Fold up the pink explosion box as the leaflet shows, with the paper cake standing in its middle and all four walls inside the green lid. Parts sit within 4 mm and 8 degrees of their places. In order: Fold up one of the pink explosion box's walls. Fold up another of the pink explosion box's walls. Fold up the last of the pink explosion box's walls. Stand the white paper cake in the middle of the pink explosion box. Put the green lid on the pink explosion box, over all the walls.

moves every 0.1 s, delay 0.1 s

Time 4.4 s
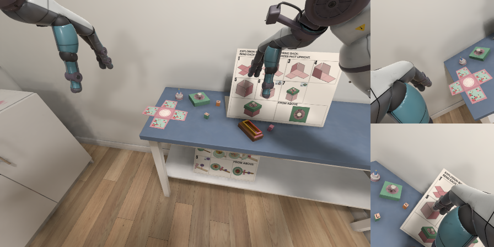C544 R558548357500600500509500600119t521487652i530630654m506630655e641550278 L433535342501600500491500400119t521514652i530370654m506370654e351557288

hold
R500498500 L500498500
R500494500e501492498 L500494500e500494500
R500488499e502484497 L500488499e500489499
R500482499e501478496 L500482499e501484498
R500478499e500475496 L500479499e501480498
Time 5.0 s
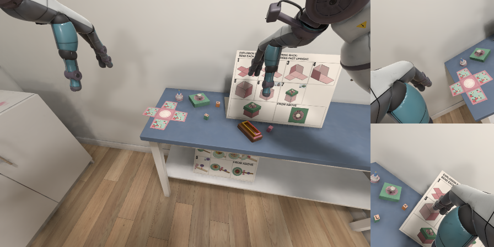C544 R559547358500600500509500600119t521487652i530630654m506630655e642550278 L433534342501600500491500400119t521514652i530370654m506370654e351557289

R500474500e500472497 L500474500501500500500e501476498
R500472500501500500500e500472498 L500473500e502475500
R500475500e500475498 L500475500e502477501
R500480500e500479498 L500480500e502481500
R500482500e499481498 L500482500e501482499
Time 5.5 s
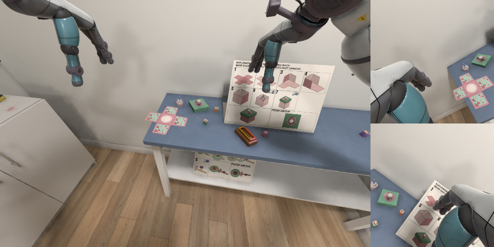C544 R559545361500600501509499600119t521487652i530630654m506630655e642547280 L434532345501600500491500400119t521514652i530370654m506370654e352557291

R500481500e499480498 L500481500e501482498
R500479500e499478498 L500479500e501480498
R500477500e500475498 L500477500e501478498
R500478500e500476497 L500479500e500478498
R500480500e500477497 L500480500e500480497
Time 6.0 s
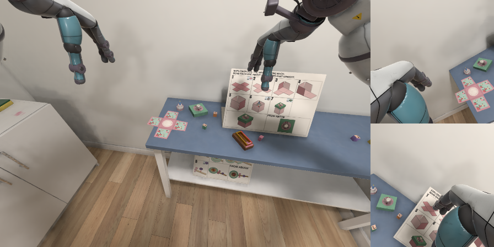C544 R559545363500600501509499600119t521487652i530630654m506630655e642547281 L434532347501600500491500400119t521514652i530370654m506370654e353557293

R500479500e500477497 L500479500e500479497
R500477500e500475497 L500477500e501478498
R500477500e500475497 L500477499e501478498
R500478500e500476496 L500478499e500478497
R500479500e500476496 L500479500e500478496
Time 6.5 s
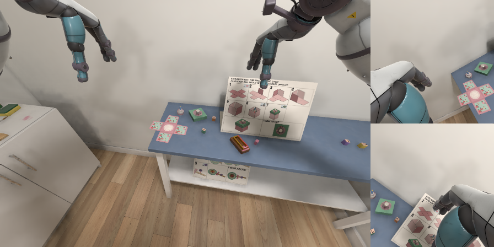C544 R559545366500600501509499600119t521487652i530630654m506630655e642546283 L434532350501600500491500400119t521514652i530370654m506370654e354557295

R500480500e500476495 L500480500e500479495
R500479500e500474495 L500479500e500477495
R500480500e500476494 L500479500e500478494
R500480499e499475494 L500480500e500478493
R499482500e499474492 L500482500e499478491
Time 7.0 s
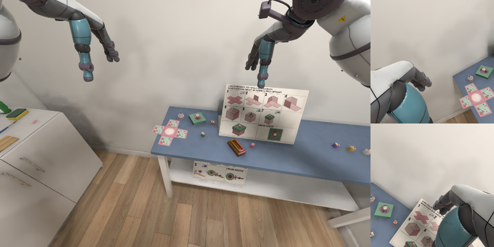C544 R560547371500600501509499600119t521487652i530630654m506630655e642546285 L434534355501600500491500400119t521514652i530370654m506370654e354559298

R500488500e500477491 L500487501e498481489
R500495501e500485494 L500494501e499489492
R500501501499500500500 L500500501499500500500
R500503501
L501499502
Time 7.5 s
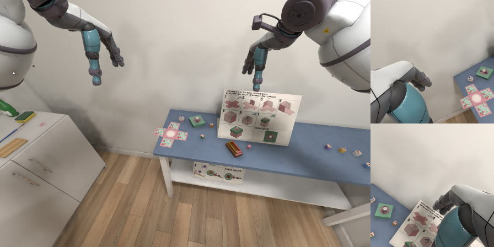C544 R560553375500600499509501600119t521487652i530630654m506630655e642546286 L435540360500600499491499400119t521514652i530370654m506370654e354560298

hold
R500498499
L499498498
B500501500
B501504500
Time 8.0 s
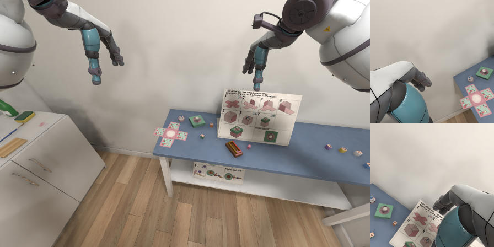C544 R560553375500600500509500600119t521487652i530630654m506630655e642546286 L435539359500600499491499400119t521514652i530370654m506370654e355560299

B502507500
B502510500
B502513499
B503516499
B504519499
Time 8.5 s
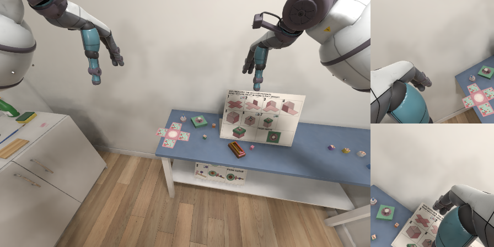C544 R560553375500600500509500600119t521487652i530630654m506630655e643546286 L435539359500600499491499400119t521514652i530370654m506370654e355560298

B504521500
B505524499
B505526499
B506529499
B506531499
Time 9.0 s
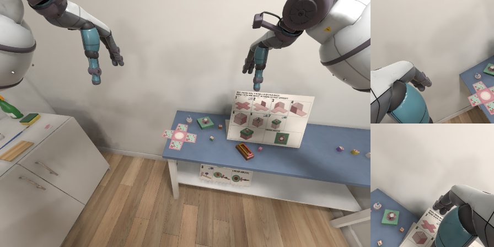C544 R560553375500600500509500600119t521487652i530630654m506630655e643546286 L435539359500600499491499400119t521514652i530370654m506370654e356560298

B507533499
B507534499
B507536499
B508537498
B508539498
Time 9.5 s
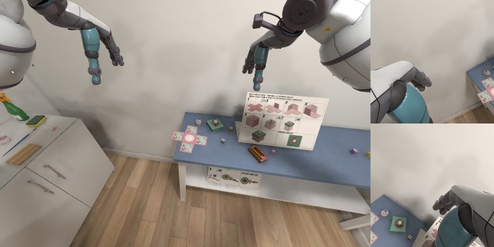C544 R560553375500600500509500600119t521487652i530630654m506630655e644546285 L435539359500600499491499400119t521514652i530370654m506370654e356560298

B508540498
B508541499
B508541499
B508541499
B508541498
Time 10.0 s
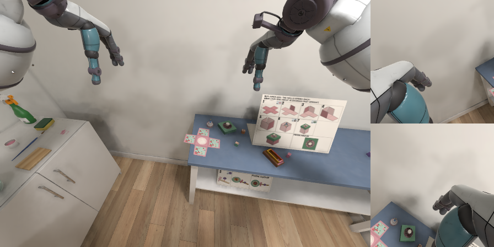C544 R560553375500600500509500600119t521487652i530630654m506630655e644545285 L435539359500600499491499400119t521514652i530370654m506370654e357560298

B509541498
B509541498
B508540499
B508539499
B508538499
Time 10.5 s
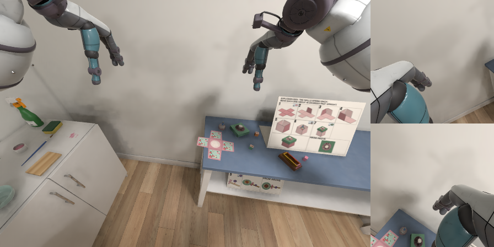C544 R560553375500600500509500600119t521487652i530630654m506630655e644545285 L435539359501600499491499400119t521514652i530370654m506370654e357560298

B507537499
B507536499
B507534498
B507532498
B506530499
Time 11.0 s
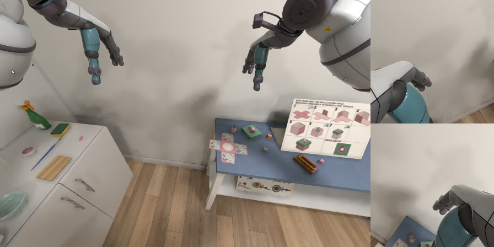C544 R560553375500600500509500600119t521487652i530630654m506630655e644545286 L435539359501600499491499400119t521514652i530370654m506370654e356560298

B505528499
B505526499
B505523499
B504520500
B503518500
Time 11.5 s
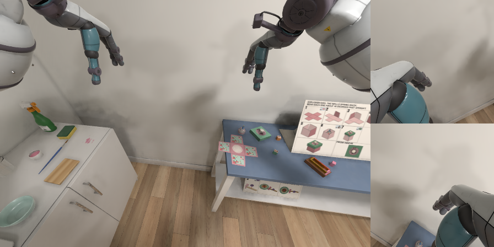C544 R560552375500600500509500600119t521487652i530630654m506630655e643545286 L435539359501600499491500400119t521514652i530370654m506370654e356560298

B503515499
B503512499
B502509500
B501506500
hold
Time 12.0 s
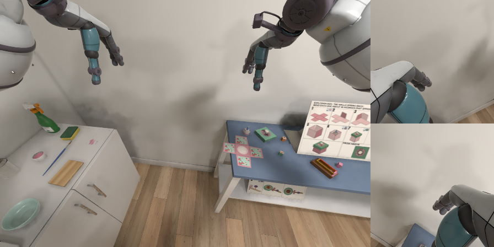C544 R560553375500600500509500600119t521487652i530630654m506630655e643545286 L435539359501600499491499400119t521514652i530370654m506370654e355560298

B500501500
B500501500
B501502500
B501503500
B501504500
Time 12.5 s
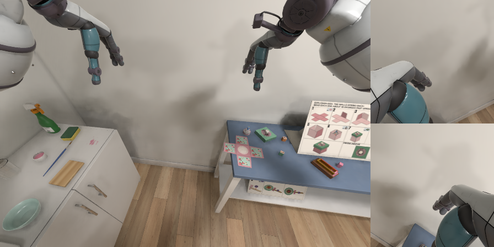C544 R560553375500600500509500600119t521487652i530630654m506630655e642546286 L435539359500600500491500400119t521514652i530370654m506370654e354560299

B501505500
B501506500
B501507500
B501507499
B502508499
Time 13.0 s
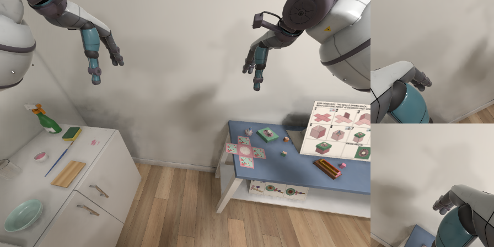C544 R560553375500600500509500600119t521487652i530630654m506630655e642545286 L435539359500600499491500400119t521514652i530370654m506370654e355560298

B502509500
B502509500
B502509500
B502510499
B502511500
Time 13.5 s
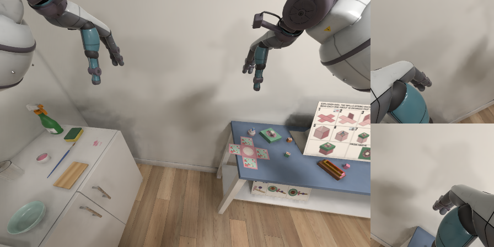C544 R560553375500600500509500600119t521487652i530630654m506630655e643545286 L435539359501600499491499400119t521514652i530370654m506370654e355560298

B502511500
B502511500
B502511499
B502511499
B502511500
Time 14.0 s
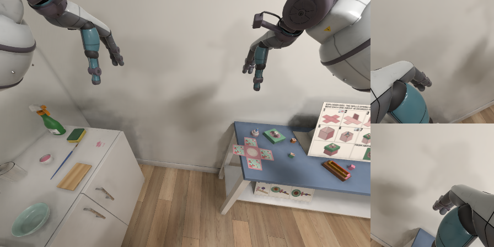C544 R560553375500600500509500600119t521487652i530630654m506630655e643545286 L435539359501600499491499400119t521514652i530370654m506370654e355560298

B502510500
B502510500
B502510499
B502510499
B502510500
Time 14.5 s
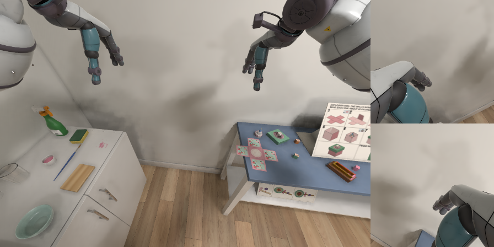C544 R560553375500600500509500600119t521487652i530630654m506630655e642545286 L435539359501600499491499400119t521514652i530370654m506370654e355560298

B502509500
B502508500
B502507499
B501507500
B501506500
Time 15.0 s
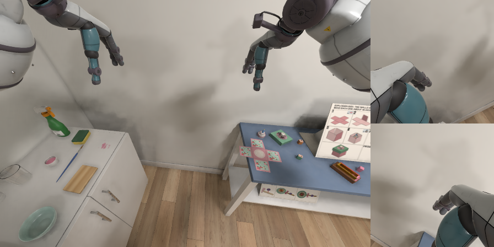C544 R560553375500600500509500600119t521487652i530630654m506630655e642545286 L435539359501600499491499400119t521514652i530370654m506370654e355560298

B501505500
B501504500
B501504500
hold
B500502500
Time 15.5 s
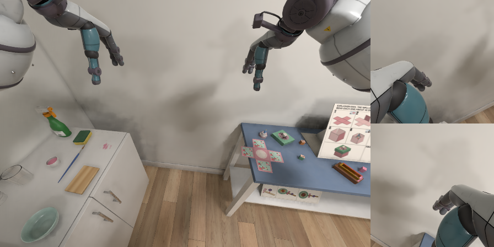C544 R560553375500600500509500600119t521487652i530630654m506630655e642545286 L435539359501600499491499400119t521514652i530370654m506370654e355560298

hold
hold
hold
hold
hold
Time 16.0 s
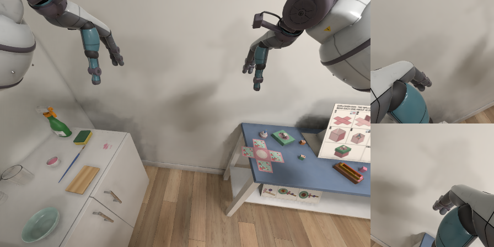C544 R560553375500600500509500600119t521487652i530630654m506630655e642545286 L435539359501600499491500400119t521514652i530370654m506370654e355560298

hold
hold
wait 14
R499501499500500501500
R498503498499499502500
R497506497498499503500
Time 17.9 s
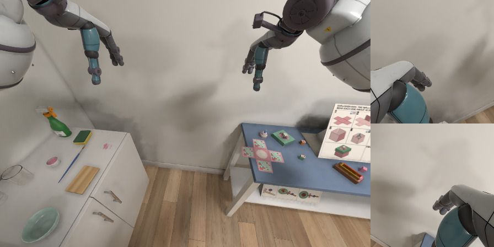C544 R560553375499600500509500600119t521487652i530630654m506630655e642546286 L435539359501600499491499400119t521514652i530370654m506370654e355560298

R495508496497499504500
R494510495496499505500e503502496
R492511494496498507500e505501493
R491512492495498509500e506504492
R490514489494498510500e506506491
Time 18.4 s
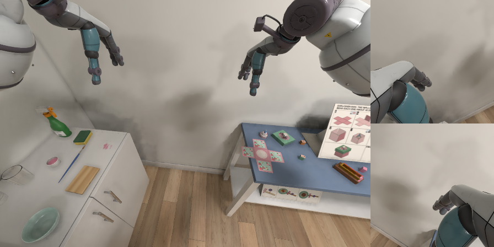C544 R556558372490599493505507600119t521487652i530630654m506630655e643547284 L435539359501600499491499400119t521514652i530370654m506370654e355560298

R489515488493499511500e506507491
R487514487493499513500e507507489
R486515485492499515500e507508488
R485514484491499516500e508508486
R484512482490500517500e507508487
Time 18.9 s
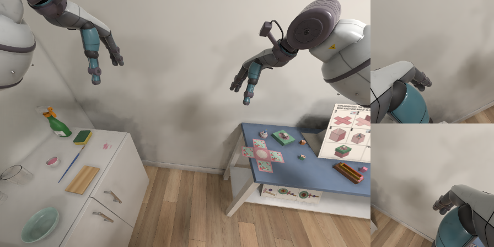C544 R548565365469593480500521598119t521487652i530630654m506630655e647551279 L435539359501600499491499400119t521514652i530370654m506370654e355560298

R484511481489501518500e508508485
R484509480487502520500e509509484
R484505480487502521500e509508483
R485503480486504522500e509509481
R485498481485505523500e509507480
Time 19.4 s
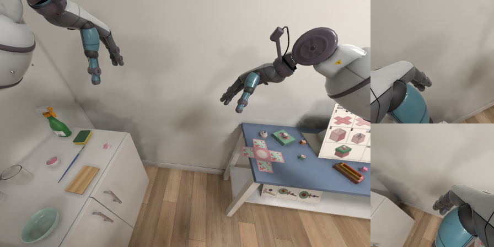C544 R538568354440571464492540591119t521486652i530630654m506630655e651554271 L435539359501600499491499400119t521514652i530370654m506370654e355560298

R487495483483506524500e509507480
R490493485482508525500e509507479
R494490489481510526500e510507476
R497487492480511526500e510505476
R501486497478512526500e509505476
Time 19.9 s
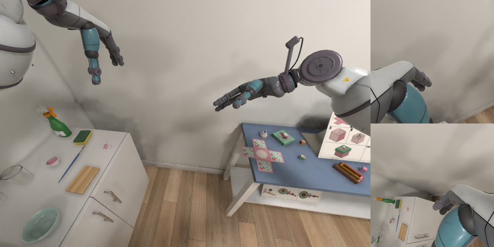C544 R532563346412526459482561577119t521486652i530630654m506630655e655558261 L435539359501600499491500400119t521514652i530370654m506370654e355560298

R506486502477514526500e509504475
R512486507476516526500e509502474
R517489512475517526500e509502474
R523491517474518526500e508500474
R529496521473519525500e508499474
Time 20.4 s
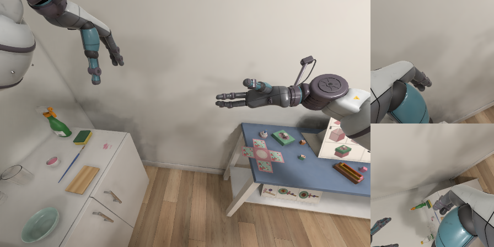C544 R537553350405471486468577555119t521486652i530630654m506630655e660559248 L435539359501600499491500400119t521514652i530370654m506370654e355560298

R535502524472520524500e508498473
R540510525471521524500e507497474
R545516526470523523500e507494473
R549526524469523522500e506493475
R552533521469523521500e506492475
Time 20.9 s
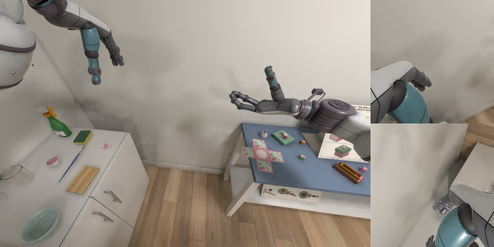C544 R558556366431442543449581528119t521486652i530630654m506630654e664558235 L435539359501600499491500400119t521514652i530370654m506370654e354560298

R555540518469524520500e505490477
R557546513468525519500
R557553506467525519500
R556558498467525518500
R555562489467524517500
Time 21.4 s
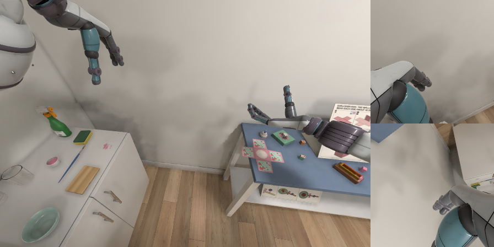C544 R590581374479465591429570511119t521486652i530630654m506630654e666553223 L435539359501600499491499400119t521514652i530370654m506370654e355560298

R552564481467524516500
R548565472468524515500e502486483
R541561467469523514500
R535553467470522515500
R526535475475519516500
